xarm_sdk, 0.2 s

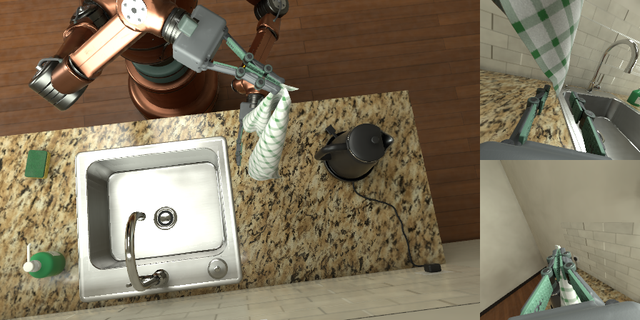R 727 -210 1578, 97 17 -18, 17 -99 0, 2. L 726 -255 1031, 53 -85 -7, -85 -53 0, 49. Camera 852 -467 2238, -12 16 -98, 79 62 0
right.set_servo_cartesian([727.3, -210.3, 1577.5, -179.2, -79.8, 9.1])
right.set_gripper_position(11)
left.set_servo_cartesian([725.9, -255.0, 1031.3, 178.4, -86.2, -56.6])
left.set_gripper_position(305)

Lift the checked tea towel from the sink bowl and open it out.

right.set_servo_cartesian([727.2, -210.3, 1577.7, -179.3, -79.8, 9.2])
right.set_gripper_position(0)
left.set_servo_cartesian([726.3, -255.3, 1031.5, 178.1, -86.1, -56.3])
left.set_gripper_position(58)
